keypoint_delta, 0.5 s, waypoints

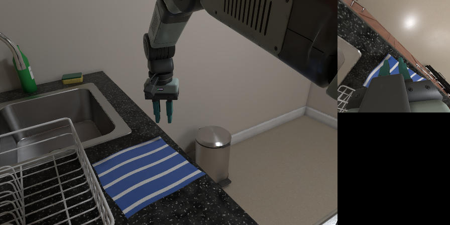R -36 399 685, 0 100 0, 99 0 -13, 27. Camera 1383, -3 49 87, 100 5 0

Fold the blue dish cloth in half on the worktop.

R480532505500500504500500500
